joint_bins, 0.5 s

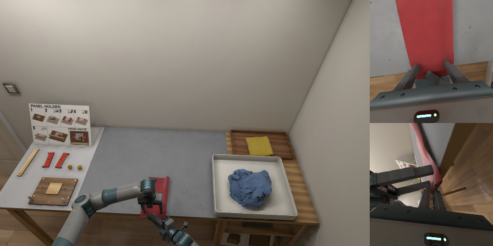R joints 9 38 -40 129 -146 31 -69, 511 -33 12, 58 77 -26, -40 -1 -92, 10. L joints 66 9 -71 99 -112 106 82, 544 -43 16, 0 -2 -100, 1 -100 2, 84. Torso joints 638. Base. Camera -74 -236 1349, 71 2 -70, 5 -100 2

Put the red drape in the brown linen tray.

127 128 128 128 127 128 128 20 128 128 128 128 128 128 128 168 128 128 128 128
